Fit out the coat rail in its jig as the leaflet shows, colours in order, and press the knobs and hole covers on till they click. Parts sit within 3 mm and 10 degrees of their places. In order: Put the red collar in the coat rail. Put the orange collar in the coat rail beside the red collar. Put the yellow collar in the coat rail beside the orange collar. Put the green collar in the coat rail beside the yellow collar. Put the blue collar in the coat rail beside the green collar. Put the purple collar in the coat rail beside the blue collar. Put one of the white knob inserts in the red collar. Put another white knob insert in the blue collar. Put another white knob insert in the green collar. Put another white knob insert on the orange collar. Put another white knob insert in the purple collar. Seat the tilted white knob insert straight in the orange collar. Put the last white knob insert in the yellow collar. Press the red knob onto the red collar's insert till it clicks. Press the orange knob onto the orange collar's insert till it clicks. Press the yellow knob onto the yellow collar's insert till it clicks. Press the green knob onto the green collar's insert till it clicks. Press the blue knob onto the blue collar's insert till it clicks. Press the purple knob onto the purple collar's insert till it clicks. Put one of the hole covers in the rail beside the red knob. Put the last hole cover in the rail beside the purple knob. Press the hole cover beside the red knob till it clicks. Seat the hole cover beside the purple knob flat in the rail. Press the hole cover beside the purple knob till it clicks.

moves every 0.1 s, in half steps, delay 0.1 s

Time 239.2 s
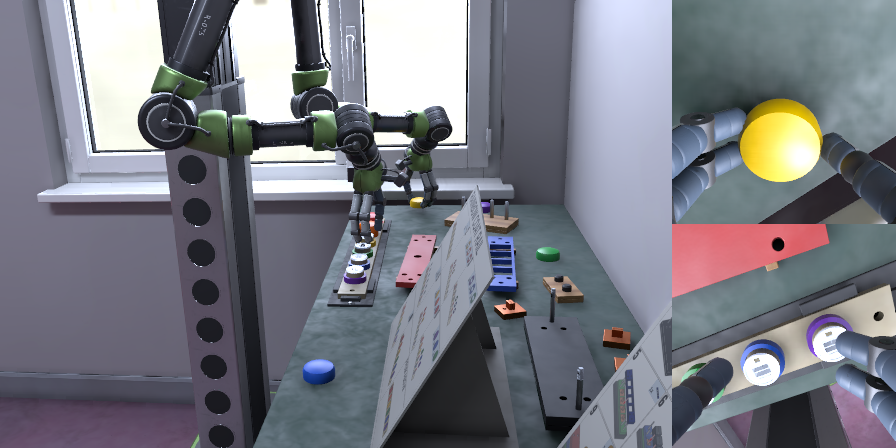C516 R510606597500600500455500411064t500459646i512540646m488540647e417540571 L553624725500600500443500582044t500530645i512469647m488469647e482552685

L441378422522550516500
L420410398529572520500
L408442383531592521500
L408470375522602518500
L419490362502604513500
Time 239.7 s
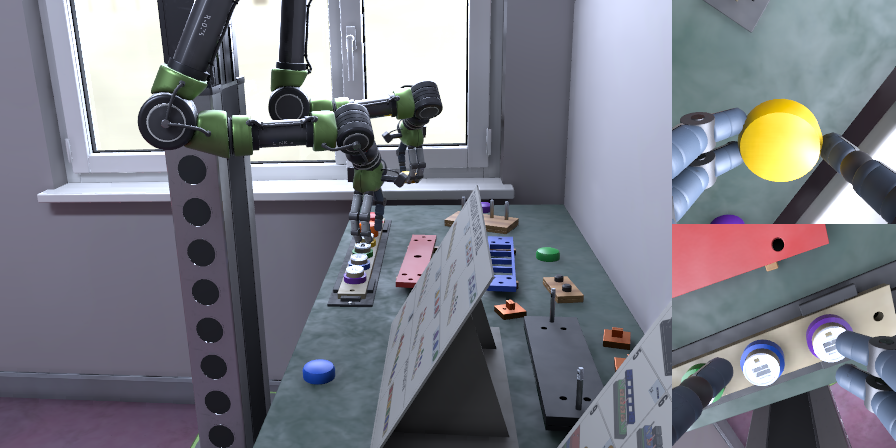C516 R510606596500600500455500411064t500459646i512540646m488540647e417540571 L542603710493598517475482595044t500530645i512469647m488469647e464550685

L433502352479598512500
L442510344460586512500
L443510340453574514500
L437508338453568516500
L431504338460566512500
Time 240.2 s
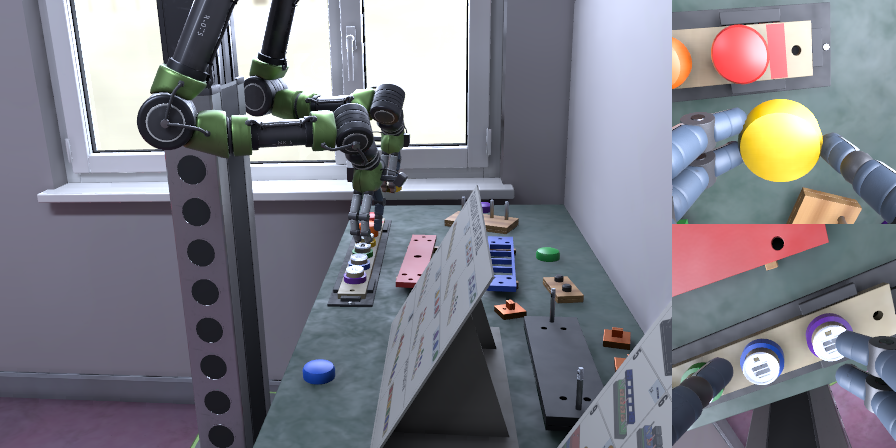C516 R510606597500600500455500411064t500459646i512540646m488540647e417540571 L529603682496599510537492592044t500530645i512469647m488469647e451545703

L423502342472566508500
L422514352485564499500
L426546373494558492500
L438574402499546489500
L457586439501528492500
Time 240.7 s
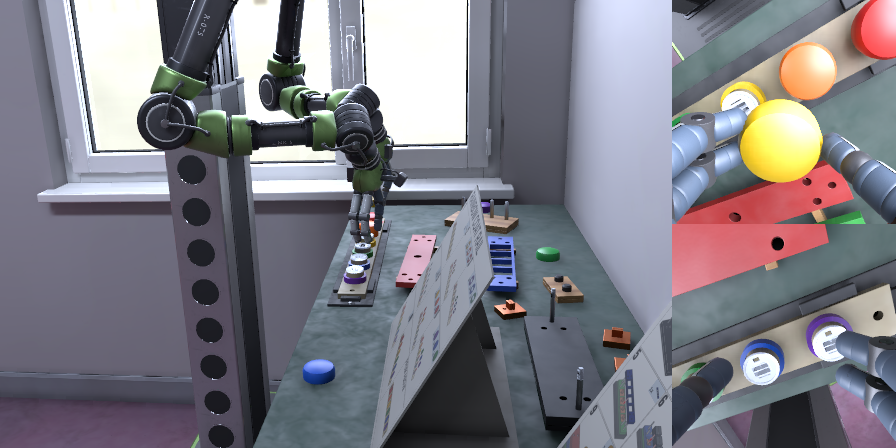C516 R510606597500600500455500411064t500459646i512540646m488540647e417540571 L516605652493600497573507568044t500530645i512469647m488469647e465545716

L476576469499514496500
L489550488
L495526496
hold
hold
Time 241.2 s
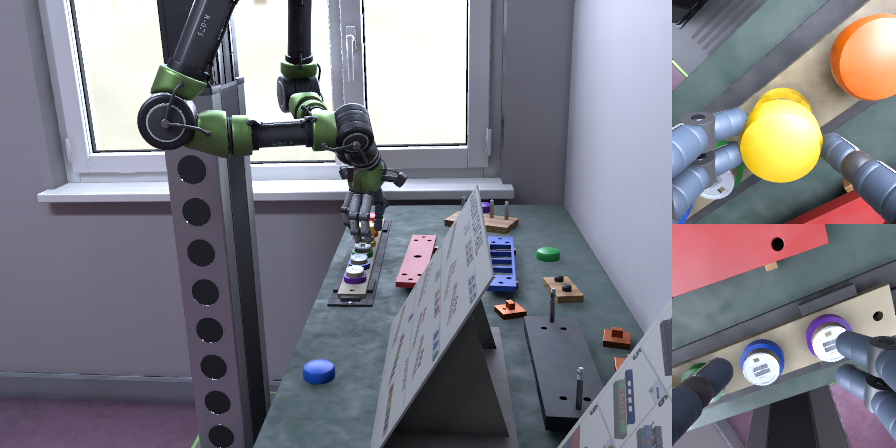C516 R510606596500600500455500411064t500459646i512540646m488540647e417540571 L510618644497600498581503558044t500530645i512470647m488469647e473546716

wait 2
Lt500481495i500516496m500516496
L500504500503500497500t500475492i500520494m500521494
L501506503i500521494
L502510501503500497500m500522494
L499510502
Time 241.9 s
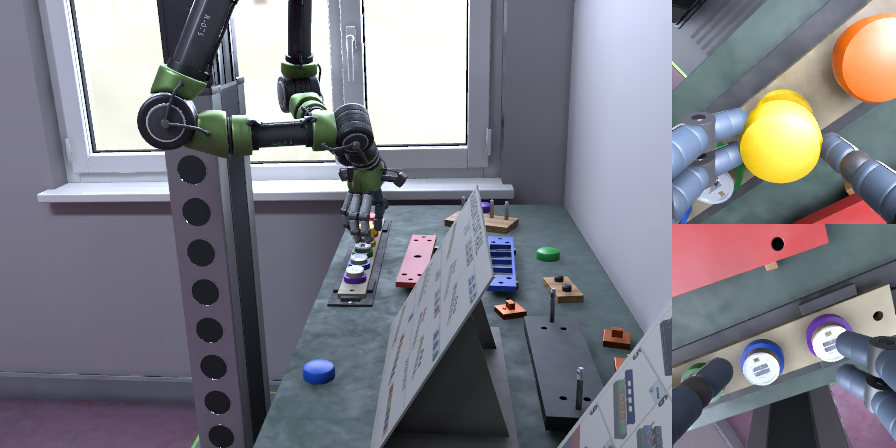C516 R510606596500600500455500411064t500459646i512540646m488540647e417540571 L510619644498600499581502558043t500529645i512470646m488469646e473546715

L500512500503500499500
L500514500
L500516500
L500518500
L499522502
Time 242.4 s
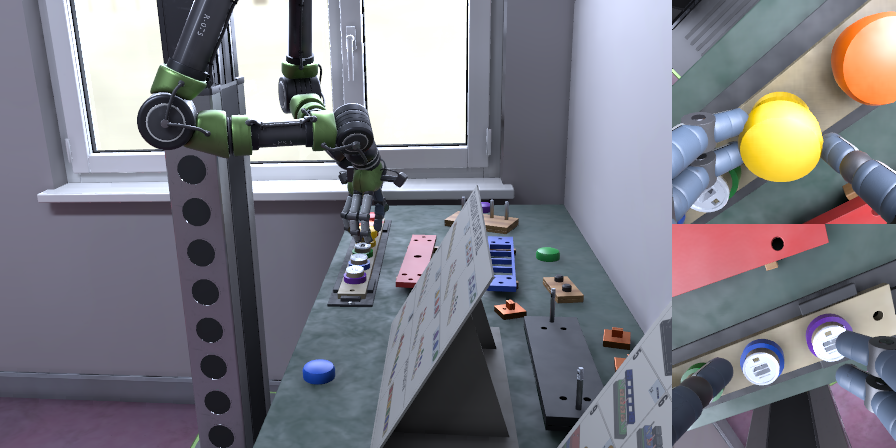C516 R510606596500600500455500411064t500459646i512540646m488540647e417539571 L511621644499600500581501558043t500530645i512471646m488469646e473546715

L500498500
L499496502
Lt500475491m500521494
hold
hold
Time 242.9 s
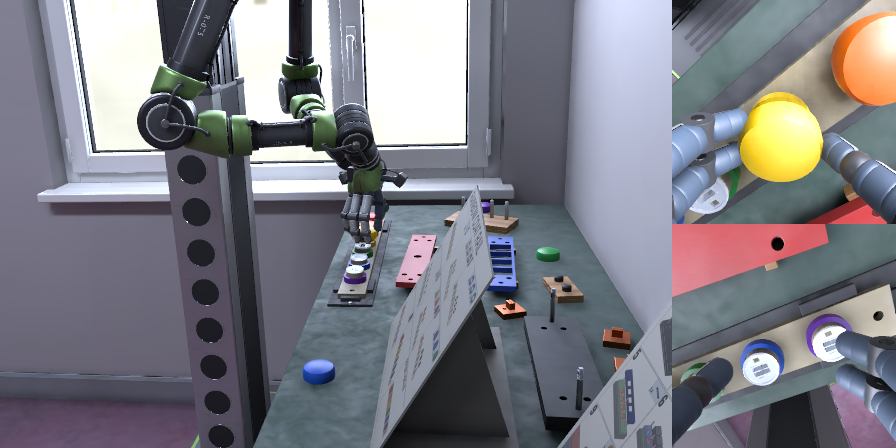C516 R510606596500600500455500411064t500459646i512540646m488540647e417540571 L511621644499600501581501558043t500529645i512470646m488469646e474547714

hold
hold
L497506501
L497510501
L499514502
